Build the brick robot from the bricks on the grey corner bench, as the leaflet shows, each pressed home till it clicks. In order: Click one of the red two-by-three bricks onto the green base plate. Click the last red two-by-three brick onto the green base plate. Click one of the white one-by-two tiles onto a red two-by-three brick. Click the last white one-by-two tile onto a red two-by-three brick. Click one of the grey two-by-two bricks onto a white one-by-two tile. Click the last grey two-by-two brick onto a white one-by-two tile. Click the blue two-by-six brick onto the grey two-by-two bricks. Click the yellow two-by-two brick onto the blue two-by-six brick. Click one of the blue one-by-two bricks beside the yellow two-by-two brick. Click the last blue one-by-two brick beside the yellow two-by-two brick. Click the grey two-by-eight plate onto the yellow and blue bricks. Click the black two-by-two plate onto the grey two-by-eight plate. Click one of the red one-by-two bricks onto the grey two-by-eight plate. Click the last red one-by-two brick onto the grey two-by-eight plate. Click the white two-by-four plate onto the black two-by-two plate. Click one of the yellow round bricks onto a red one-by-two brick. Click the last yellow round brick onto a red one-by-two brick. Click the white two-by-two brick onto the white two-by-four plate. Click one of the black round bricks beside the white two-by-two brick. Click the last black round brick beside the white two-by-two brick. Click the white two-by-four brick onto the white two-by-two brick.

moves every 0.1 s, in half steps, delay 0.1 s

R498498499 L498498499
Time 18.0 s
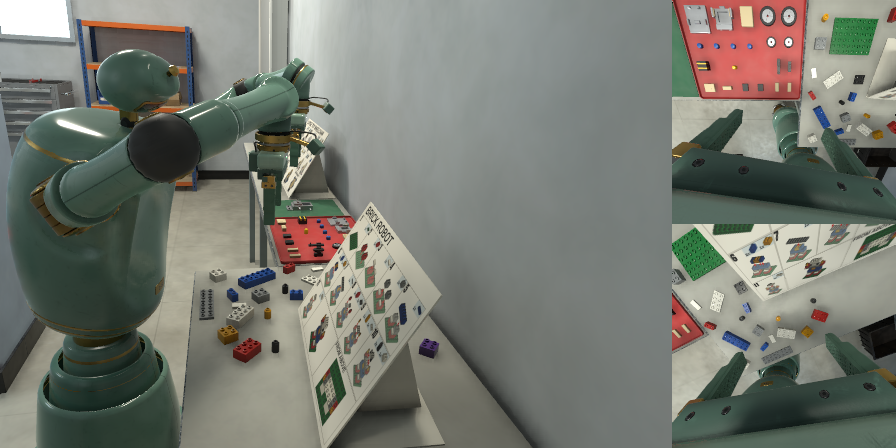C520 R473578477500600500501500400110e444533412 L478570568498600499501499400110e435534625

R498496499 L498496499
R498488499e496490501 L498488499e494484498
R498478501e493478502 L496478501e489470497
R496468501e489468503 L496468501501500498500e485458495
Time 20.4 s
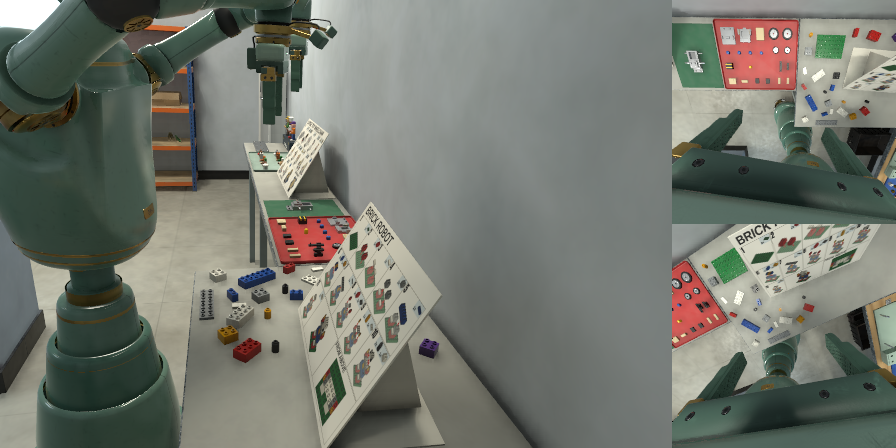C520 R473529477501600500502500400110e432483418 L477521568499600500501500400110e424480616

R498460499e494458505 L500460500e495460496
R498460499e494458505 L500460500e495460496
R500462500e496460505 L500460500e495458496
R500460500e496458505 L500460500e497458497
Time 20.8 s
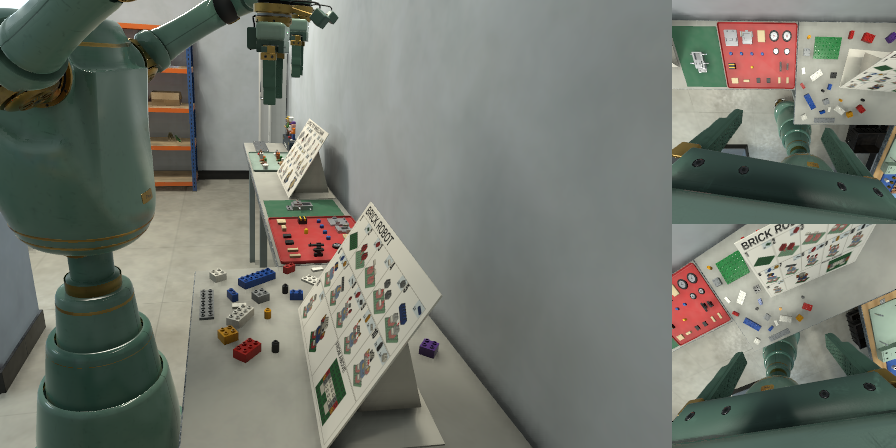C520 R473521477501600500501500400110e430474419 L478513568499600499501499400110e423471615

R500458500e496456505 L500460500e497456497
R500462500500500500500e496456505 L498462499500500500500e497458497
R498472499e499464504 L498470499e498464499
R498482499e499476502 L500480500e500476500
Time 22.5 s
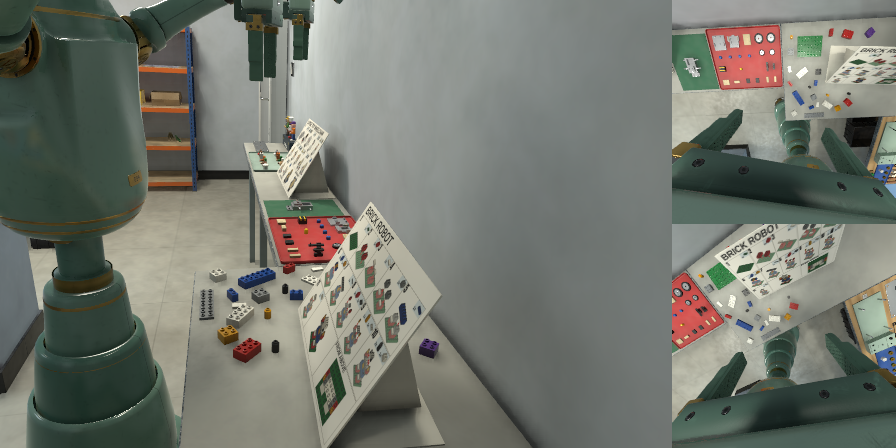C520 R470512457501600500494500400110e422464403 L481505547499600499493499400110e429462597

B497446455
B497446455
B497448456
B498452459
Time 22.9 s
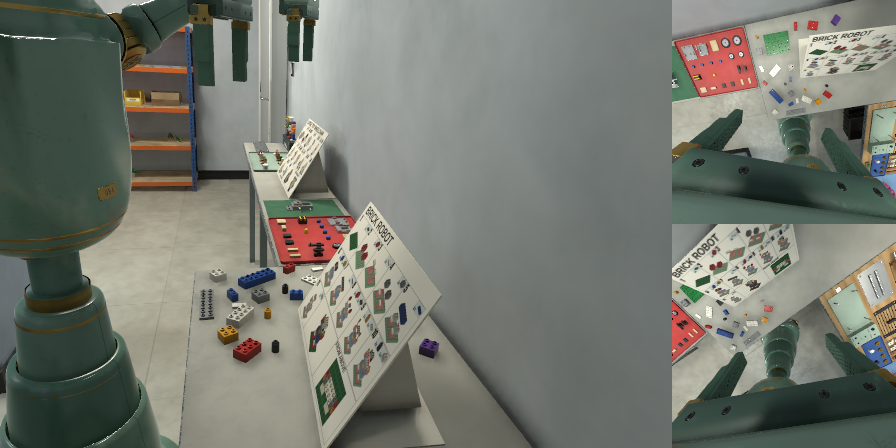C520 R459512417501600500480500402110e401464367 L483505505499600500479500402110e439461558

B499458464
B499465471
B499474479
B500485487
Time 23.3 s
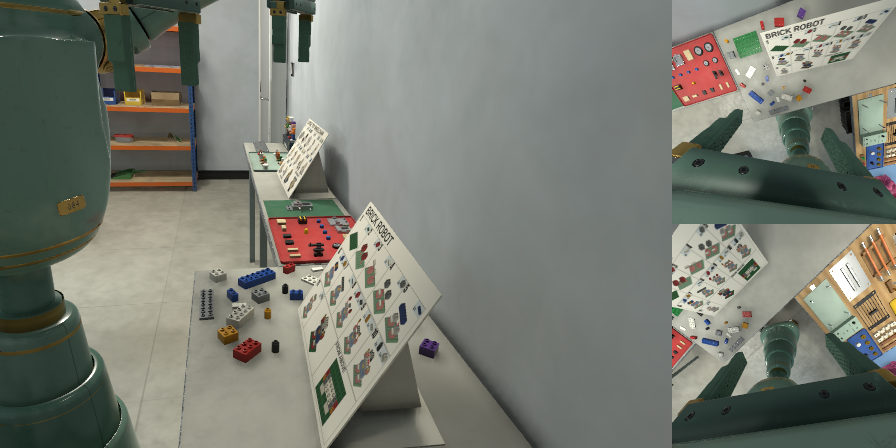C520 R449512393501600500471500404110e390464352 L481505478499600500470500404110e442461539

hold
B502500497
R502498507499500502500 B506502495
B510503492
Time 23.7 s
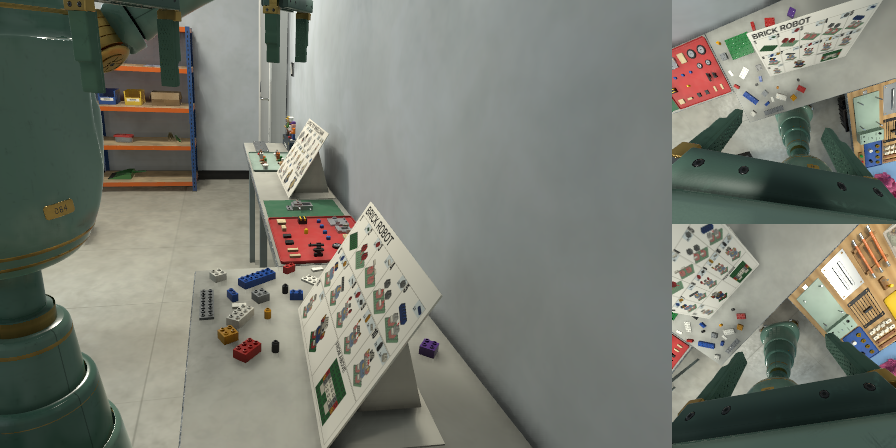C520 R446512388501600500469500405110e387464347 L481505472499600500468499405110e444461533

B513504489
B515505486
B518506483
B521507481
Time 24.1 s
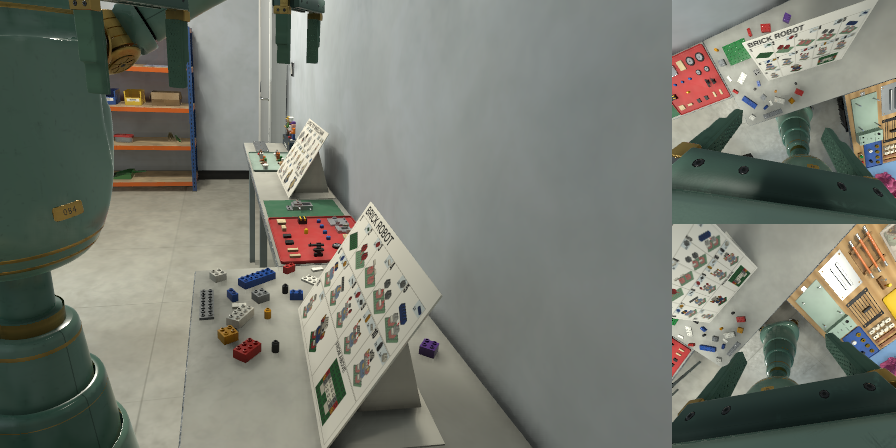C520 R450512383500600500465500406110e389464346 L487505466499600500464500407110e453461529

B524508479
B525508477
B526508476
B527508476
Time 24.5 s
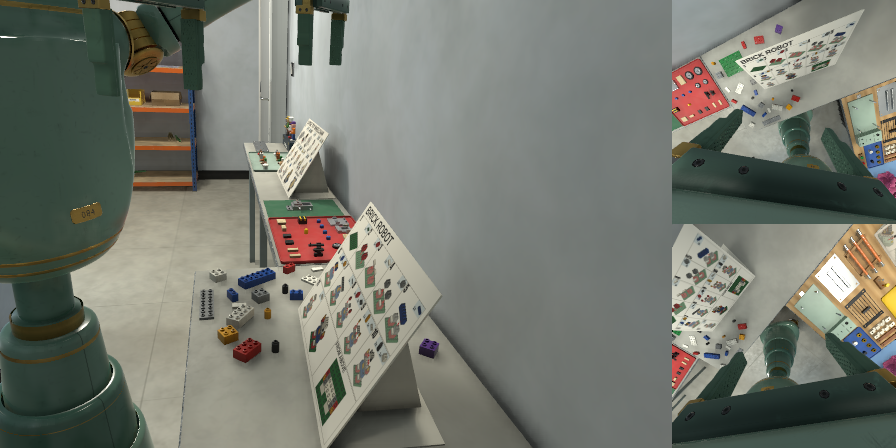C520 R456512377500600500459500409110e392464343 L498505458499600500459499409110e468461522

B528509475
B527509475
B526508476
B525507477
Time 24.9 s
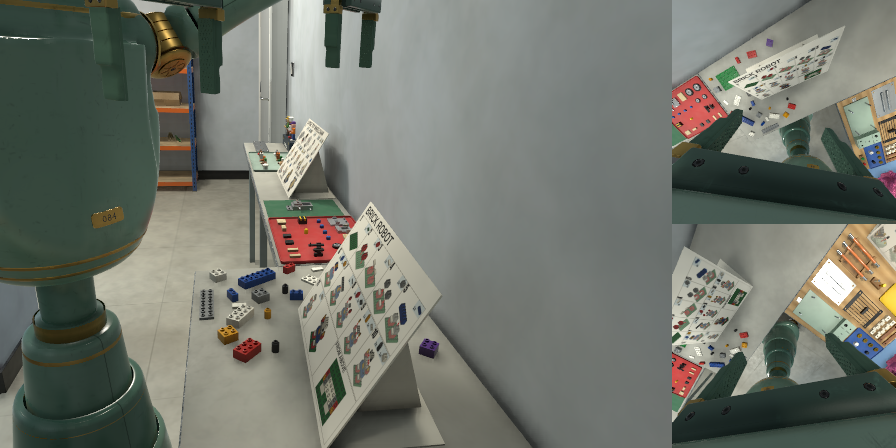C520 R461512371500600500454500411110e395464341 L508505448499600500453499412110e481461515

B524507478
B522507480
B519506483
B516505486
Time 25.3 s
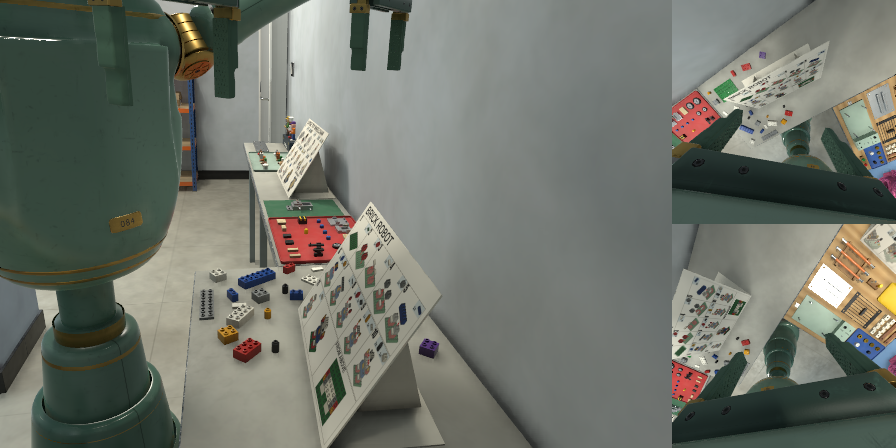C520 R466512363500600500448500415110e398464337 L519505437499600500447500415110e497461505

B514504488
B510503491
B506502494
hold
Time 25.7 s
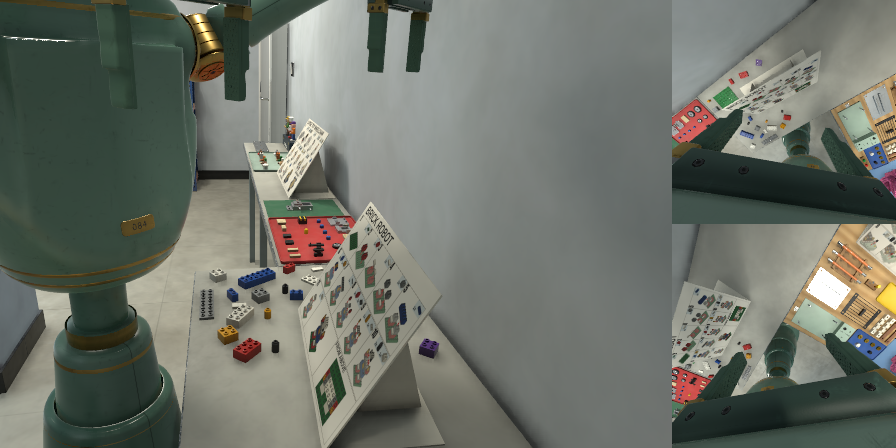C520 R468512359500600500445500417110e400464336 L523505431499600500444500417110e503461500

hold
hold
hold
hold
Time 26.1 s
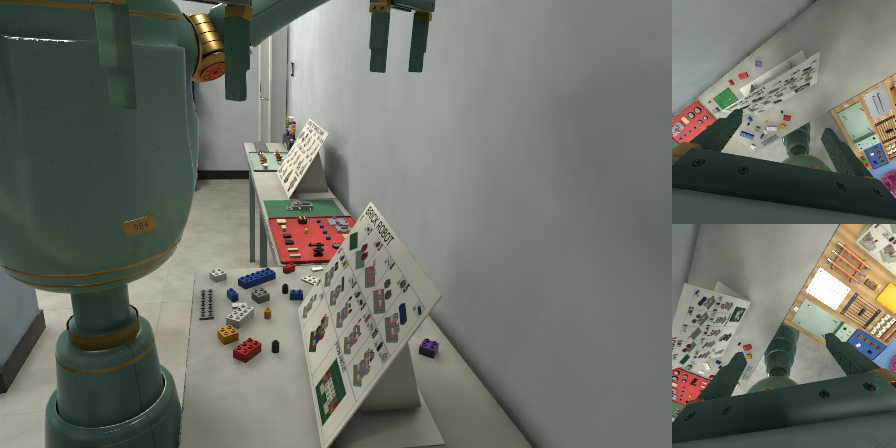C520 R468512359500600500445500417110e400464336 L523505431499600500444499417110e503461500

hold
hold
hold
L486516504500504500500
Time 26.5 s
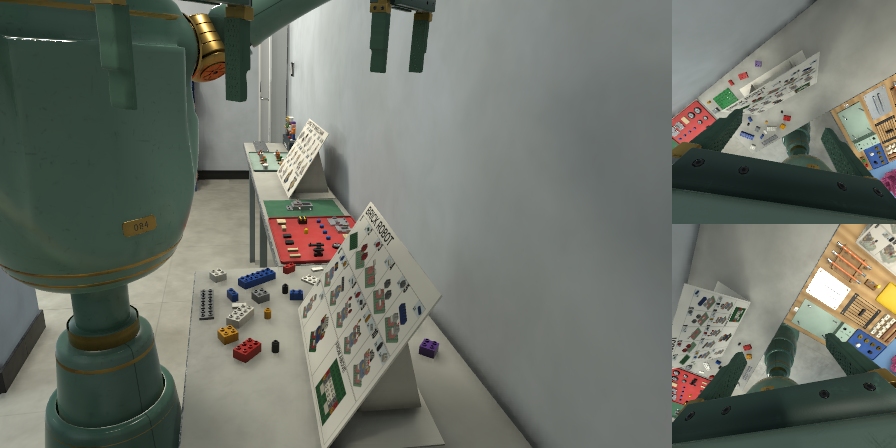C520 R468512359500600500445500417110e400464336 L523505431499600500444499417110e503461500

L471538508500510500500
L457564512500518500500
L447582516500526500500
L443592516500530500500
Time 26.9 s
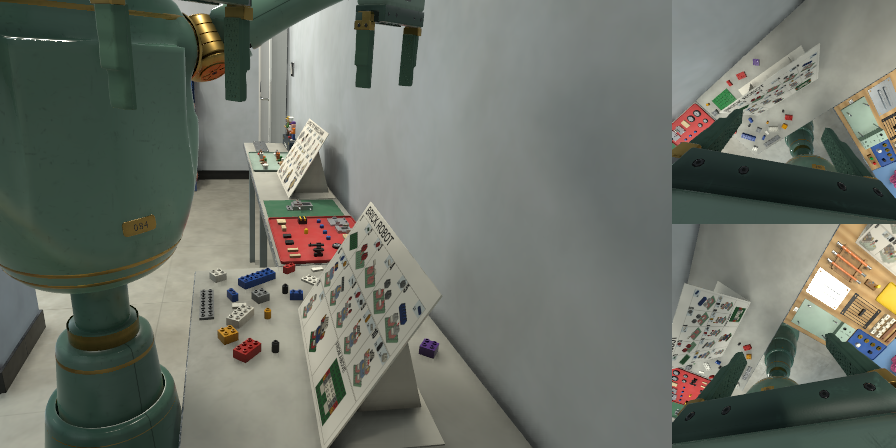C520 R468512359500600500445500417110e400464336 L518512432499600500438500421110e505465504

L441594516499532502500
L441596516499536502500
L441594516500538500460
L441592516500538500460
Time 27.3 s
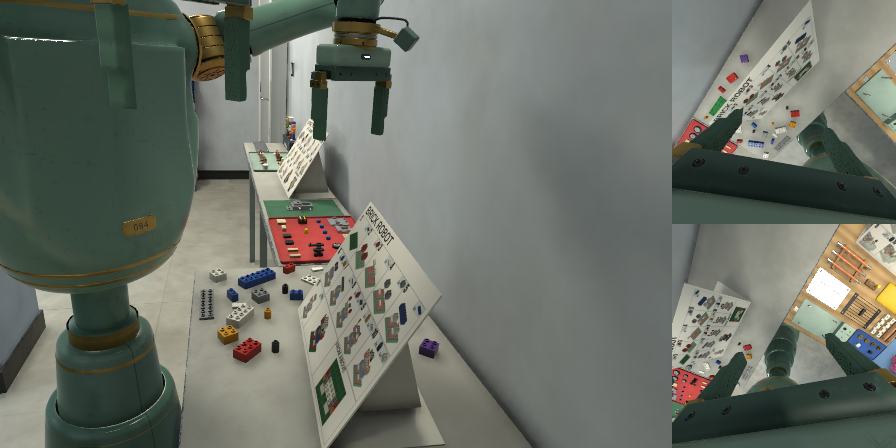C520 R468512359500600500445500417110e400464336 L505535436499600501419500441106e510478509

L439594517499538502460
L439594515499538502478
L440594513500540500500
L442592514500540500500
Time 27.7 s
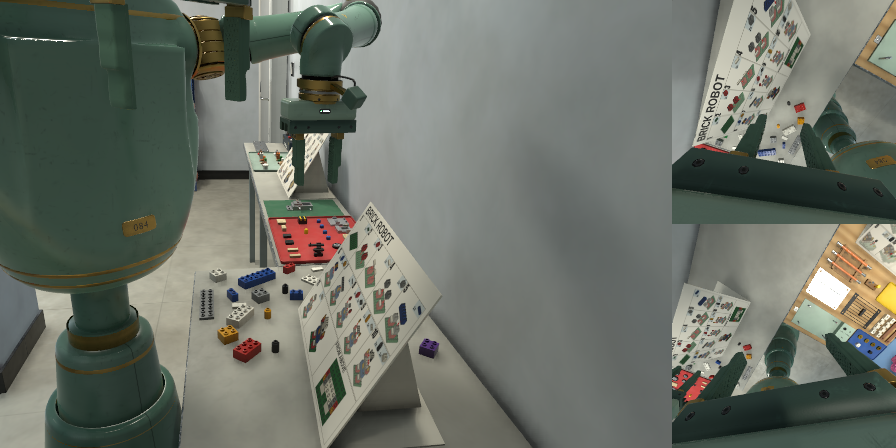C520 R468512359500600500445500417110e400464336 L493552439499600501407499462048e512486509

L445590517500540500500
L447592517500540500500
L447596517500540500500
L450598514499538502500
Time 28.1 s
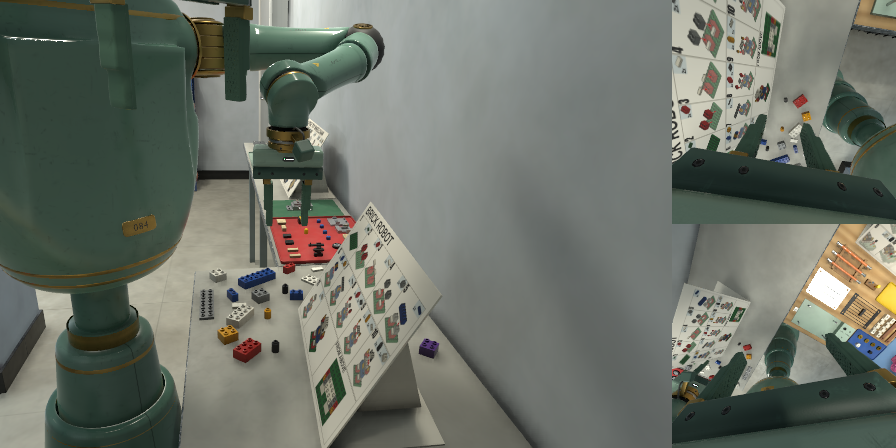C520 R468512359500600500445500417110e400464336 L480575443500600502400500494048e514503504

L452600515499538502500
L456602514498538499500
L459606513498538499500
L464608510500534500500
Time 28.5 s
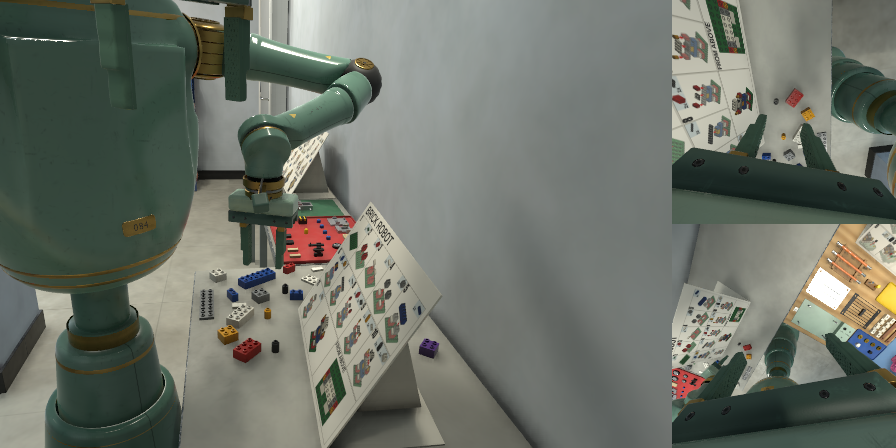C520 R468512359500600500445500417110e400464336 L470596446500600502403499522048e512520500

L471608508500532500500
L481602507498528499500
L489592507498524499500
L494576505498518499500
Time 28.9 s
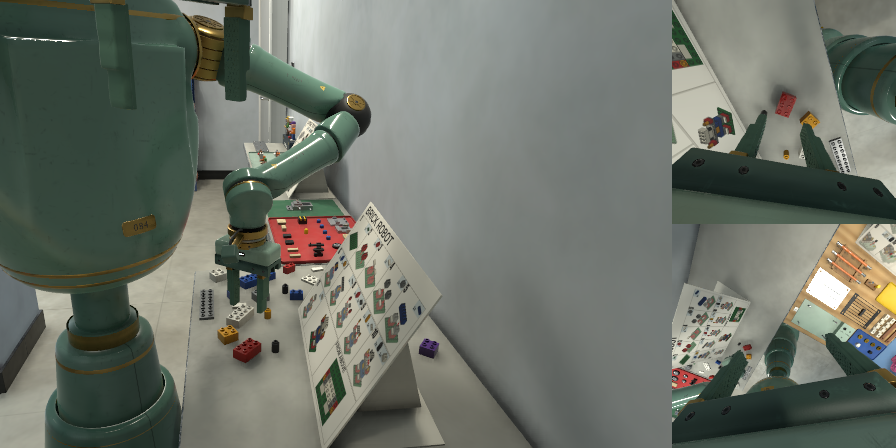C520 R468512359500600500445500417110e400464336 L465616447500600502409499542048e508532498

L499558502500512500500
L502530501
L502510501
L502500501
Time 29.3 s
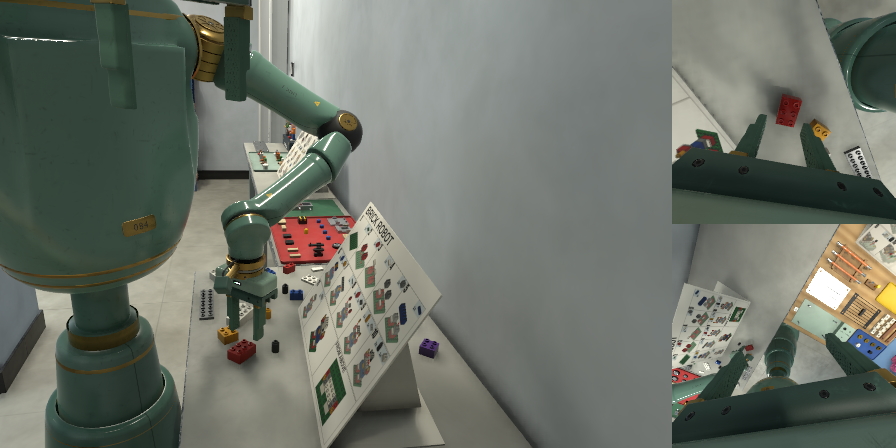C520 R468512359500600500445500417110e400464336 L464628448500600502414499550048e505539496

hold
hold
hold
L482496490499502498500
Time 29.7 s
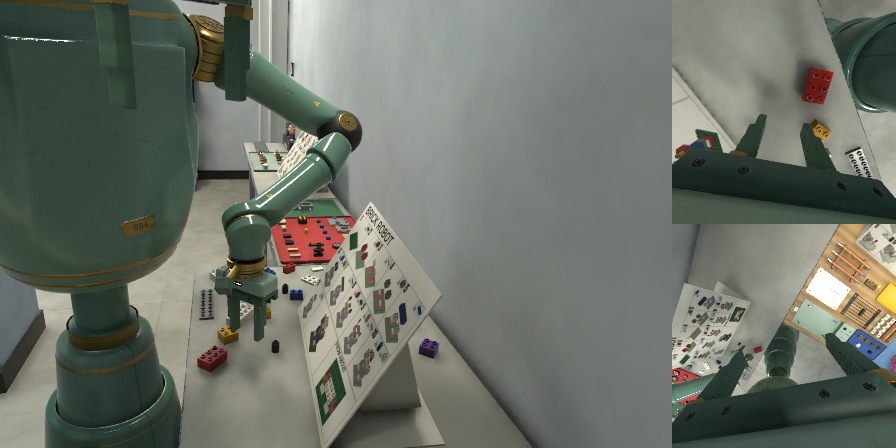C520 R468512359500600500445500417110e400464336 L465629448500600502414499550048e505539497

L466494481499504498500
L460496480500506500500
L467500484
L479502492500502500500
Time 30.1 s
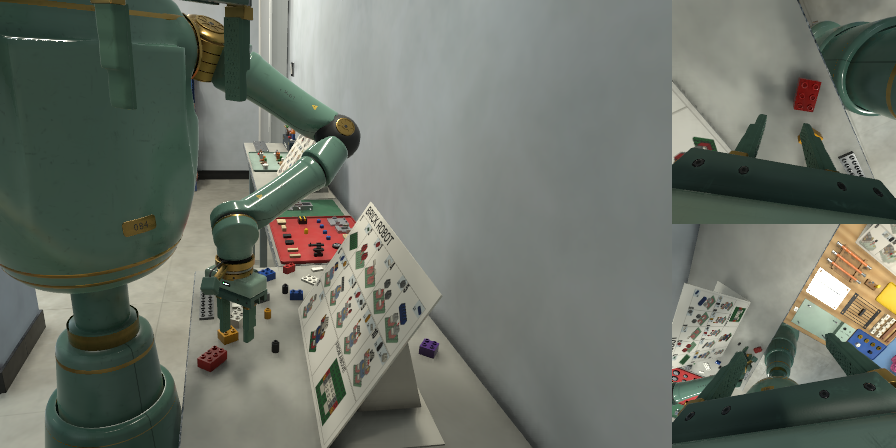C520 R468512359500600500445500417110e400464336 L458628444500600501415500553048e503541491

hold
hold
hold
hold
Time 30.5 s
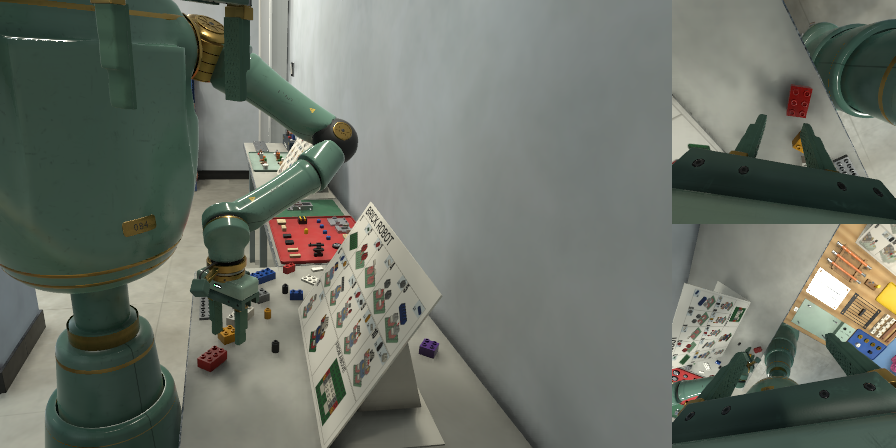C520 R468512359500600500445500417110e400464336 L457628444501600501415500553048e503542490

L483496493500494500500
L469494486500490500500
L463496483500488500500
L469502484500490500500
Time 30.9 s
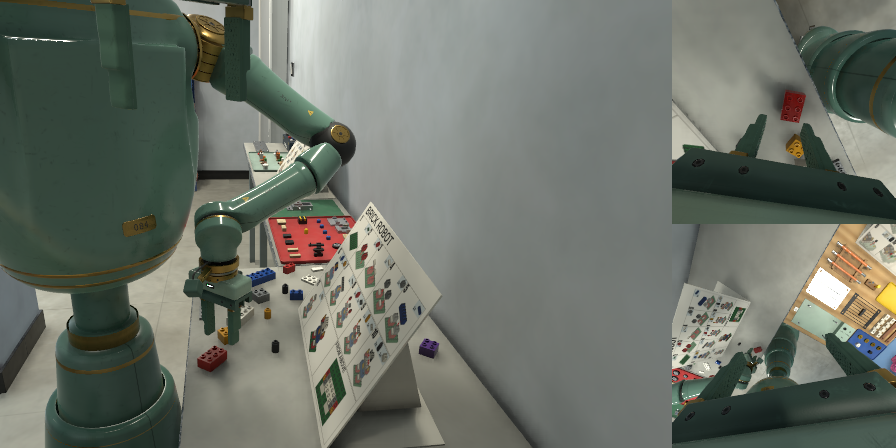C520 R468512359500600500445500417110e400464336 L452628442500600501412500548048e501544487

L481502492500494500500
hold
L498500499
hold
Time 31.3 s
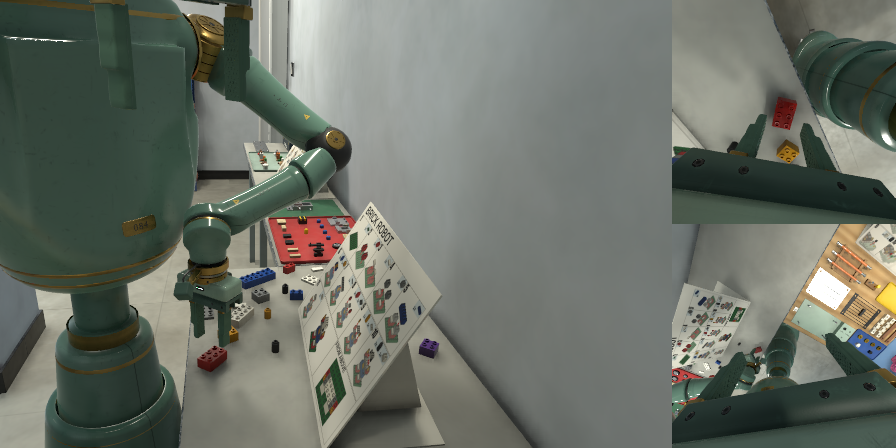C520 R468512359500600500445500417110e400464336 L450628440500600501411500546048e500546485

hold
hold
L502516501
L504532501
L501542502
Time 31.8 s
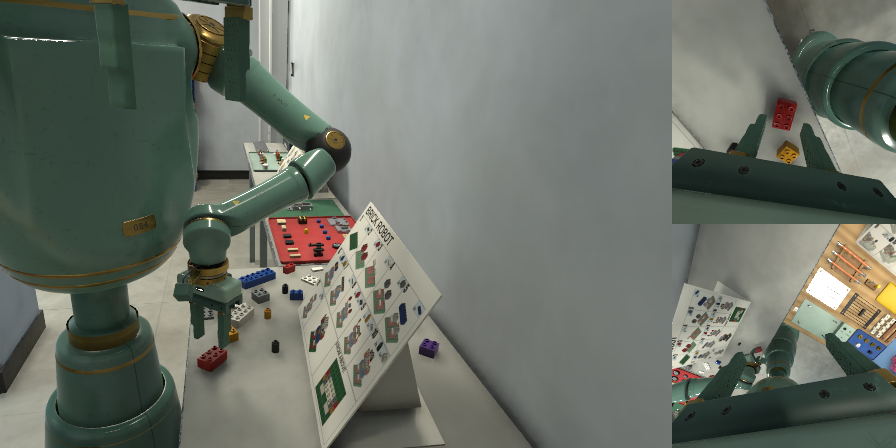C520 R468512359500600500445500417110e400464336 L450629440500600501411500546048e499546485

L499542502
L499532504
L499518502500500500500
L499508502
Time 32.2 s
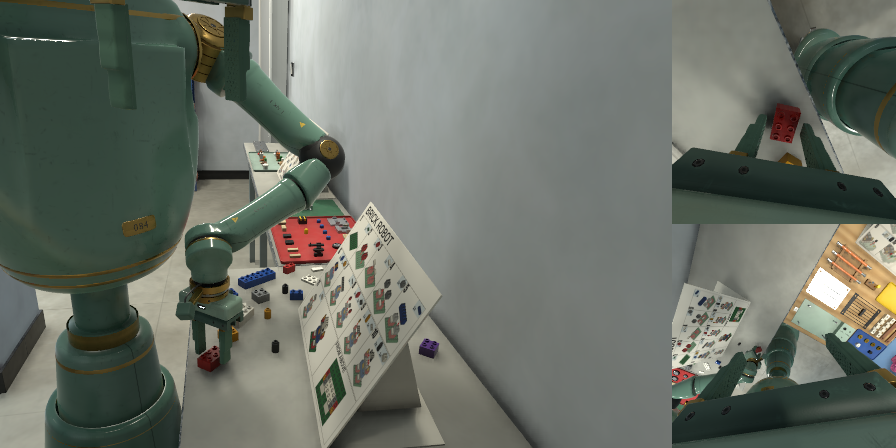C520 R468512359500600500445500417110e400464336 L450638441500600501411500546048e497550486

hold
hold
L499498502500500500460
L500498500500500500460
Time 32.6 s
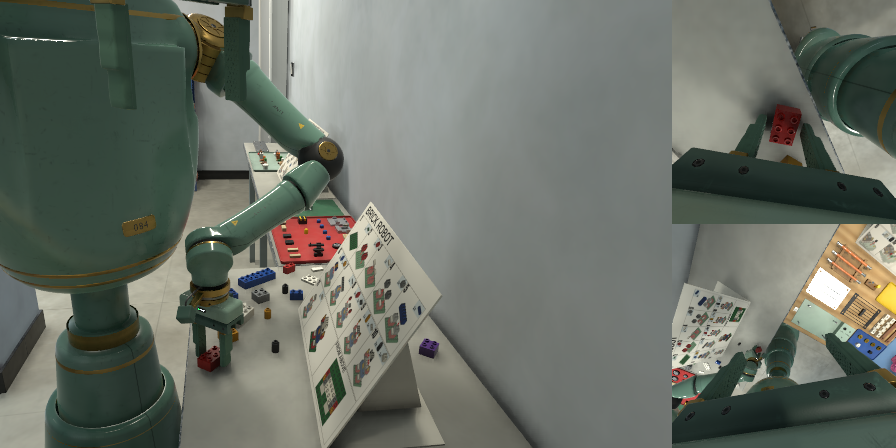C520 R468512359500600500445500417110e400464336 L450639441500600502411499546048e496551486

L500500500500500500460
L500500500500500500490
L499500502500500500490
L499500502500500500490
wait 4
L498484499
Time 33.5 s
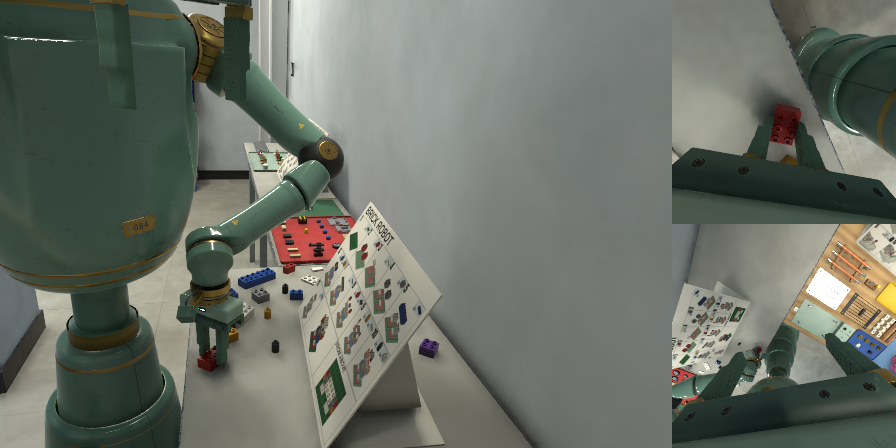C520 R468512359500600500445500417110e400464336 L450639441500600502411499546031e496550486

L498468499
L500458500
L500458500
L500470500
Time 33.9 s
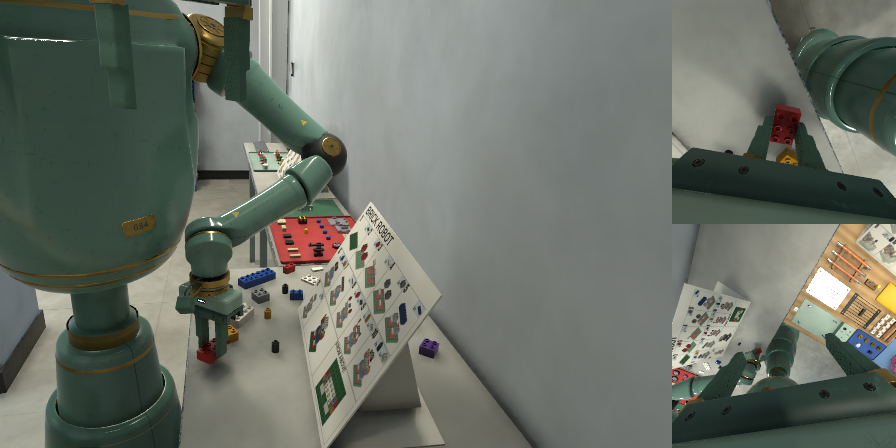C520 R468512359500600500445500417110e400464336 L450633441500600501411499546031e498548486

hold
hold
hold
L500494521500492500500
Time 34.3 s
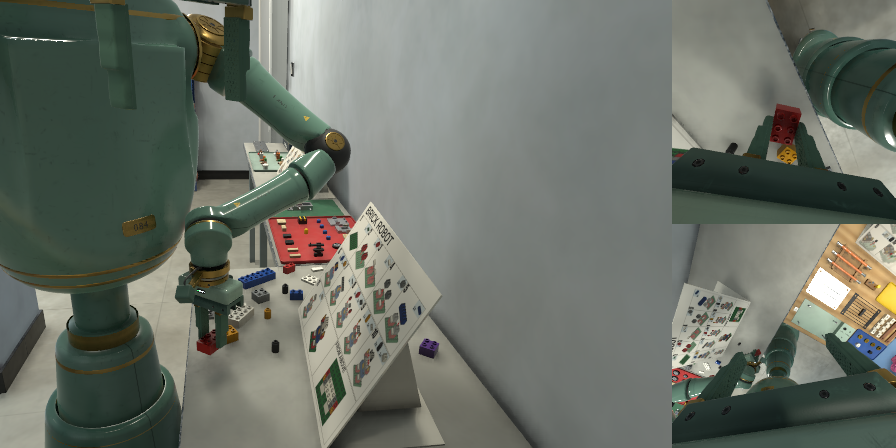C520 R468512359500600500445500417110e400464336 L450629441500600502411499546031e499546486

L503490545500484500500
L510490572500472500500e513488567
L519494591500462500500
L528496602500456500500
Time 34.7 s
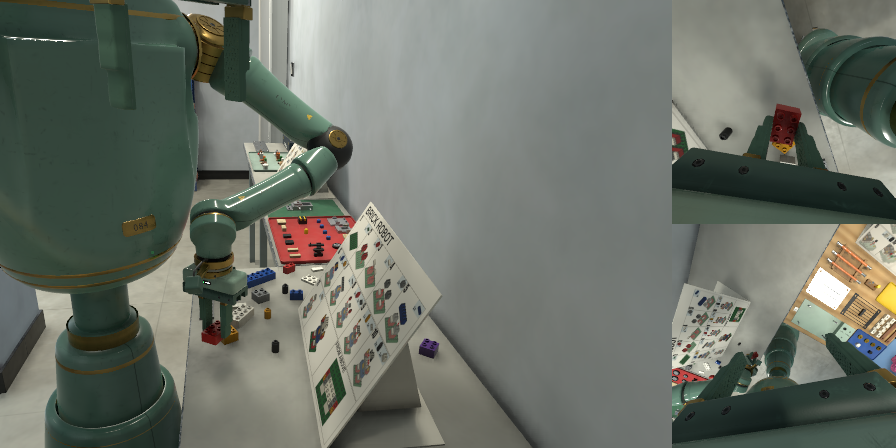C520 R468512359500600500445500417110e400464336 L451628449500600502407499536031e501545494

L534496604500452500500
L541496600500448500500
L544498599500444500500
L549498596500442500500
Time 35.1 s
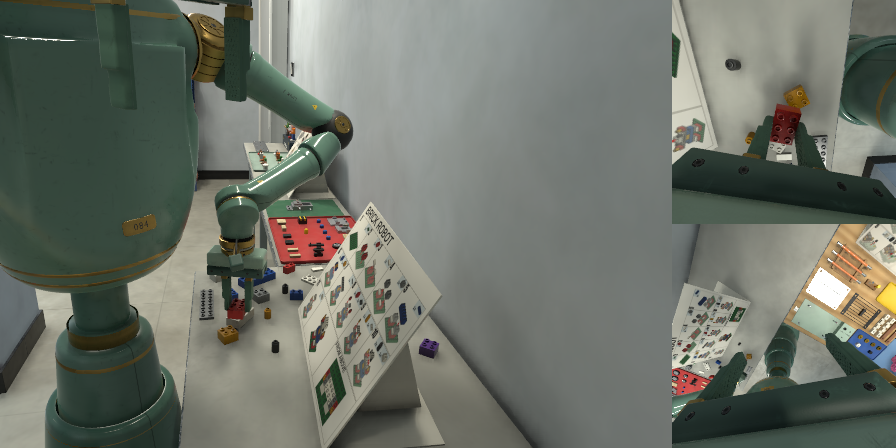C520 R468512359500600500445500417110e400464336 L458627470499600501400499502031e501540519

L553498595500440500500
L558498593502438499500
L561498589502438499500
L564498586500438500500
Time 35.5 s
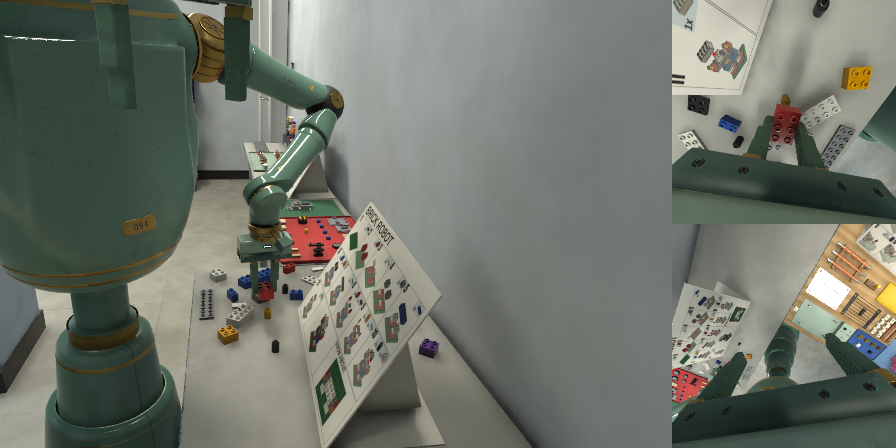C520 R468512359500600500445500417110e400464336 L471627492499600501411500454031e493525545

L568498585498438499500
L572498580500438500500
L576498573500438500500
L582500568501440498500
